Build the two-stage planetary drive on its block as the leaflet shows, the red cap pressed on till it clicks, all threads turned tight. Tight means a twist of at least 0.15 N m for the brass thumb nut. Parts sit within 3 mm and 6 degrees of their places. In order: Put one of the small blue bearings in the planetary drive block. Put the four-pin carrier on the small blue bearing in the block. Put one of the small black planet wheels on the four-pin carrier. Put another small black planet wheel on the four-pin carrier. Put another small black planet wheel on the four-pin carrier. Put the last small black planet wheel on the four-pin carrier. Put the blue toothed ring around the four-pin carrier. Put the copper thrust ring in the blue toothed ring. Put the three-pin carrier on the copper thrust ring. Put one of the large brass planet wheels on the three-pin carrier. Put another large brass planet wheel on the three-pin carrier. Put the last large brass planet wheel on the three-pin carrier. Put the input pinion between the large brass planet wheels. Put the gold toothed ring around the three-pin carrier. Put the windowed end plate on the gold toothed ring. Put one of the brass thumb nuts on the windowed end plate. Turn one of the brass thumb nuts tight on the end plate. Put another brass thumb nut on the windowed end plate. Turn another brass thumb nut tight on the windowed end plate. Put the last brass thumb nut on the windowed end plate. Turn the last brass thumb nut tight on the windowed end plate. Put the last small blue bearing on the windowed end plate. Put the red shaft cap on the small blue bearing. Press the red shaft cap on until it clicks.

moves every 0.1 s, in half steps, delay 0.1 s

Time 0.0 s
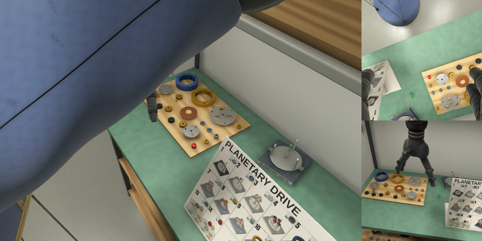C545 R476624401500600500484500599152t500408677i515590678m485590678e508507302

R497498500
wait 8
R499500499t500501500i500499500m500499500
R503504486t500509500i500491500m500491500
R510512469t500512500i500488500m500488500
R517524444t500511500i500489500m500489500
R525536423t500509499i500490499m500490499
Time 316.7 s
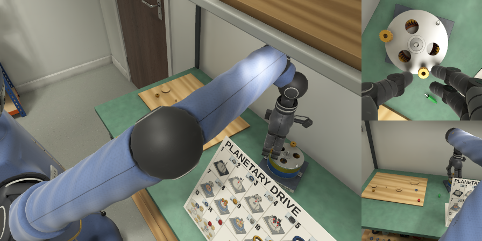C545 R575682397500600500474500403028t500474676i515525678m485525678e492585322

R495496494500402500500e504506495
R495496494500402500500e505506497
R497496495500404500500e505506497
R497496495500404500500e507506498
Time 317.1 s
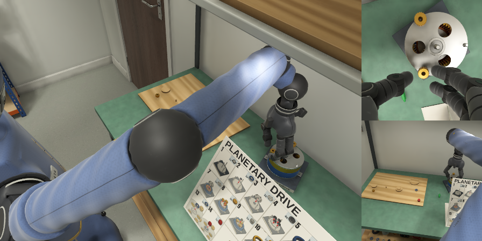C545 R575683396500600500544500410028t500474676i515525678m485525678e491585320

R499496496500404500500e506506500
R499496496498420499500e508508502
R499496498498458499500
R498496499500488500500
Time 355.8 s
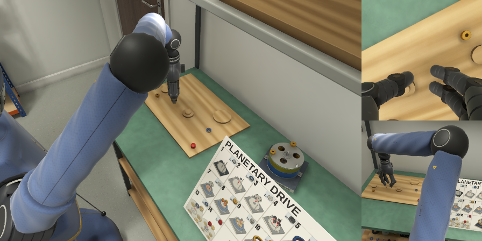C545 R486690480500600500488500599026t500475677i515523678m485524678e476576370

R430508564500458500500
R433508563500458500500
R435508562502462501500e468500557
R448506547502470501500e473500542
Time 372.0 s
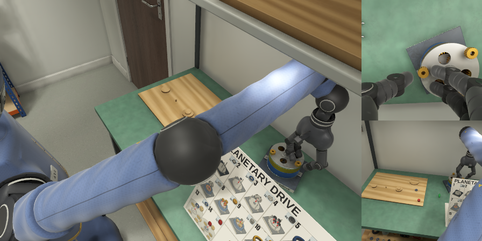C545 R596683383500600500440500580027t500474676i515524677m485525678e500594326

R494496505500398500500
R494496506500398500500
R492496506500400500500
R490496505500400500500
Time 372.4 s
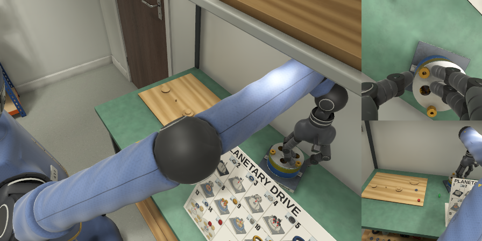C545 R596682384500600500402499519027t500474676i515524677m485525678e500594326

R491496503500398500500
R491496502500398500500
R492498500500400500500
R492498500501400498500
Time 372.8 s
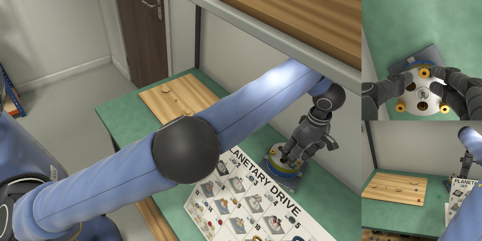C545 R594682385499600500415500448027t500474676i515524677m485525678e499593325

R490496499501398498500
R490496497498398499500
R493496496498400499500
R495496496500400500500
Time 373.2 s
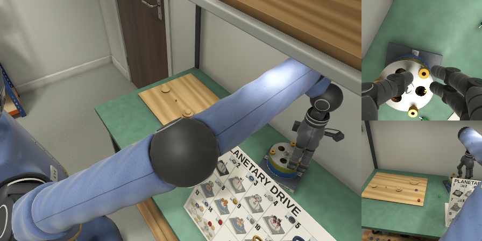C545 R593683384500600500472500404027t500474676i515524677m485525678e499593323

R494496494500402500500
R494496494500402500500
R495496494500402500500
R497496495500404500500
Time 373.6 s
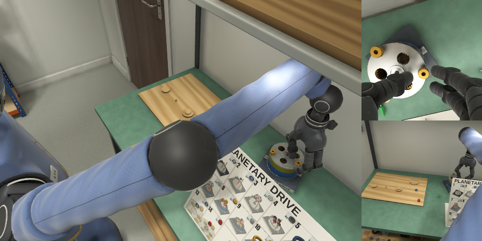C545 R592682383500600500542500409027t500474676i515524677m485525678e498592321

R497496497498432499500
R498496499498470499500
hold
hold
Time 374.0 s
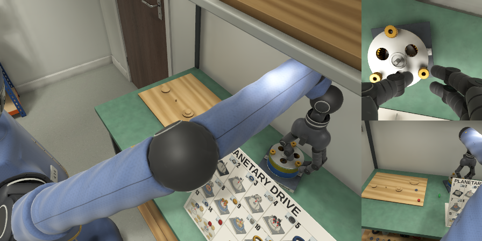C545 R593682382500600500567500426027t500474676i515524677m485525678e498593321

R496498501500500500500t500504500i500497500
Rt500509498i500491497
Rt500509498
R498496499t500509498i500491497
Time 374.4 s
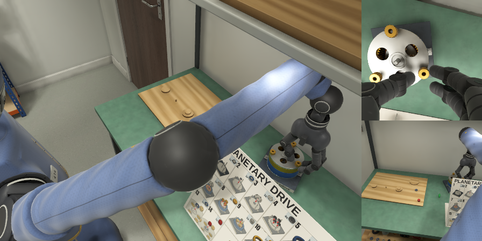C545 R592682382500600500567500426017t500481675i515518676m485525678e498593321

Rt500508498i500492496
Rt500508498i500492496
Rt500508498i500492496
Rt500507499i500492496
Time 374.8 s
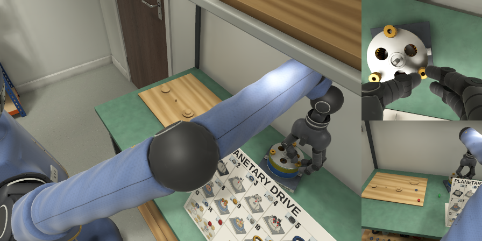C545 R593682382500600500567500426007t500489673i515514674m485525678e498593321

Rt500506500
Rt500506500
Rt500506499
Rt500507498
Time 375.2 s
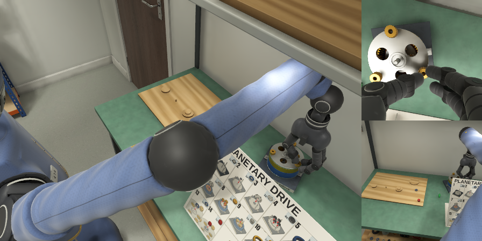C545 R593682382500600500567500426004t500493674i515515674m485525678e498592321

R498500501500506500500e512516502
R497500503500540500500
R498500506500578500500
R498500506500598500500e518526501
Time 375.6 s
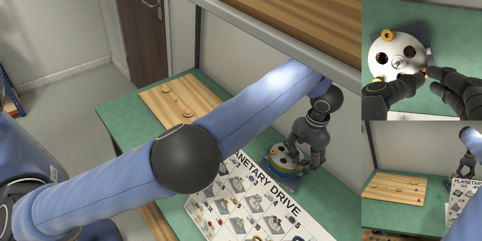C545 R592682383500600500545500411003t500494674i515516674m485525678e500595321

R498500506500600500500e513518506
R500500506500600500500e508510509
R500500506500602500500e507508511
R500500506500602500500e507508512
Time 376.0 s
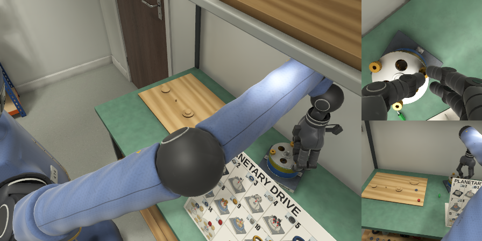C545 R593682384500600500474500403003t500494674i515516674m485525678e501596321

R503500505498602499500e507512512
R503500505498602499500e509512513
R503500503500604500500e507508511
R503500503500604500500e505510510
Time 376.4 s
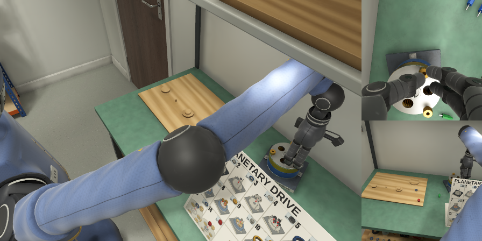C545 R594682384500600500416500446003t500495674i515516674m485525678e502597323

R504500501500602500500e505508512
R502500501500602500500e507508511
R502500499500602500500e508510509
R502500499500602500500e506510506
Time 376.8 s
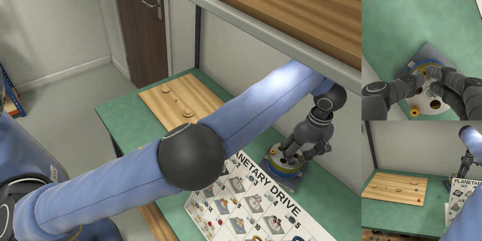C545 R595682384500600500401500516003t500495674i515516674m485525678e502597324

R502500499500602500500e506510506
R501500498501604498500e507508504
R501500496501604498500e506508502
R499500496500602500500e506508502
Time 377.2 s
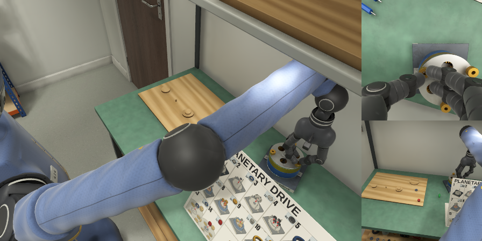C545 R596682383500600500438500579003t500494674i515516674m485525678e502597324

R499500496500600500500e508510500
R499500498500598500500e506510500
R497500497502598499500e507508496
R497500497502598499500e504506495
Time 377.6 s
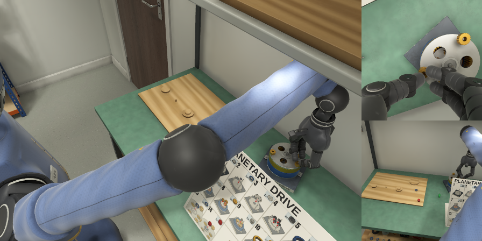C545 R596682382500600500505500600003t500494674i515515674m485525678e502597323

R495500496501598498500e504506495
R495500496500598500500e506508495
R494500498502598501500e506508494
R492500498502598499500e504506493
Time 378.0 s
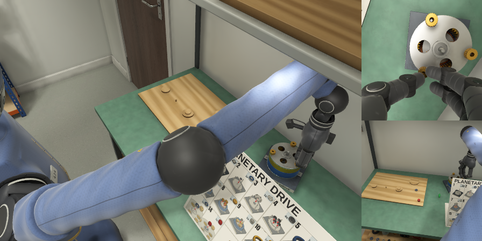C545 R595682381500600500568500573004t500494674i515515674m485525678e502597322

R492500500501598498500e502506494
R491500501501600498500t500505498e506506495
R493500502500600500500e503506497
R493500504500598500500e503508497
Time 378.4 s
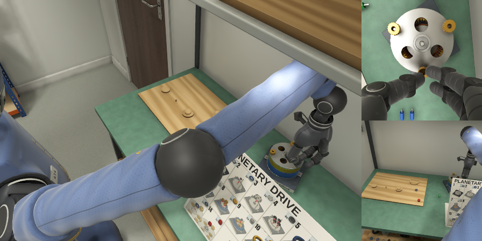C545 R594682381500600500599500511004t500494674i515515674m485525678e501597320

R493500504501598498500e505508497
R494500505501590498500e505508497
R495500503501556498500
hold
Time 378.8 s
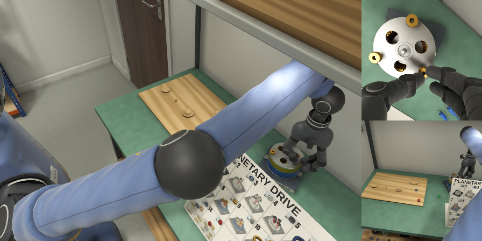C545 R593682382500600500589500454003t500494674i515515674m485525678e501597320

hold
R498500501500500500500
Rt500502499i500496498
Rt500499500i500501500
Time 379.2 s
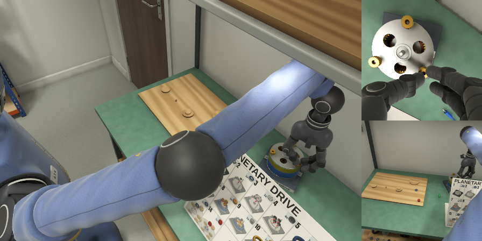C545 R593682382500600500588500453003t500494674i515515674m485525678e501597320

Rt500498500i500502500m500502500
Rt500496500i500503500m500504500
Rt500495501i500504501m500505500
R498500499500494500500t500485502i500507502m500505500
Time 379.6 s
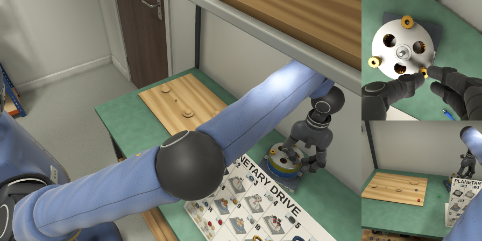C545 R593682382500600500588500453008t500493673i515518674m485528678e501597319

R499498498500460500500t500479503i500507503m500502500e500496508
R501498498500424500500t500478502i500504502m500498500e492486514
R502494499500406500500t500490501i500501502m500495500
R502496499500404500500t500499500i500500501m500495500
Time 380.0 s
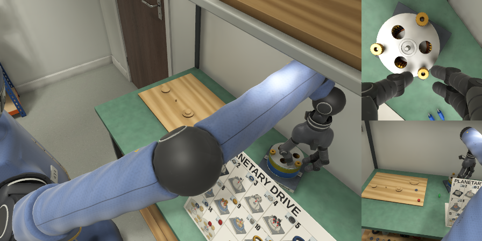C545 R593683381499600500600501496033t500471676i515524677m485528678e499594322

R504496499501404498500
R504498499501404498500
R502496499498402499500i500501500
R501496502498402499500
